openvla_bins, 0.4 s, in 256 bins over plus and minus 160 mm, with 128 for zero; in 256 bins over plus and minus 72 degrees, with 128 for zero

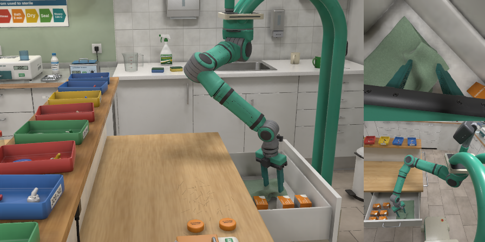R 397 282 1788, 17 88 43, 65 23 -72, 66. Camera 1507, -1 -96 -29

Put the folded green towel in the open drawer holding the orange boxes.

125 138 134 128 128 128 132
